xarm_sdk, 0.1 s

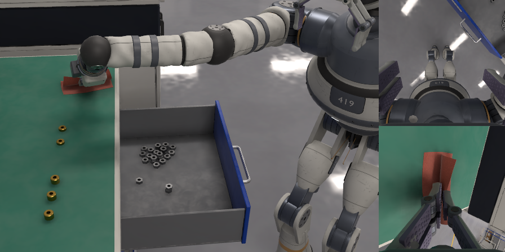R 476 -537 247, -37 -63 -69, -35 -59 73, 1. L 281 -12 458, 0 0 -100, 0 -100 0, 120. Camera 1182 328 902, -64 -49 -59, -62 79 2
right.set_servo_cartesian([476.4, -537.2, 246.8, 133.4, 0.0, -30.7])
right.set_gripper_position(8)
left.set_servo_cartesian([280.8, -12.2, 457.9, 179.9, -0.1, 0.1])
left.set_gripper_position(850)

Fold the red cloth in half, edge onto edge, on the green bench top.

right.set_servo_cartesian([479.4, -532.7, 242.5, 132.2, 0.3, -30.5])
right.set_gripper_position(0)
left.set_servo_cartesian([280.9, -11.9, 457.7, 179.9, -0.1, 0.1])
